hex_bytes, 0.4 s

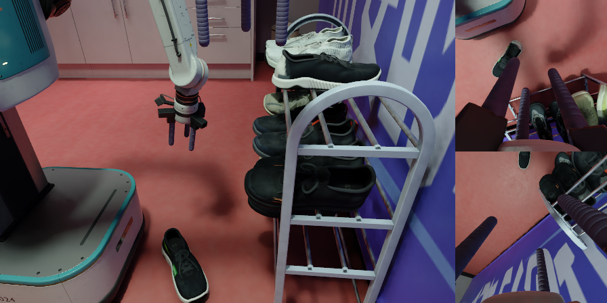R 21 112 517, 0 100 0, 11 0 99, 116. L -157 502 847, -19 97 16, 21 -12 97, 58. Camera 955, -2 54 84, 100 3 0

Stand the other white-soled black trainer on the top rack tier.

8716FF7DB800800800000802680C2479580796D7F9
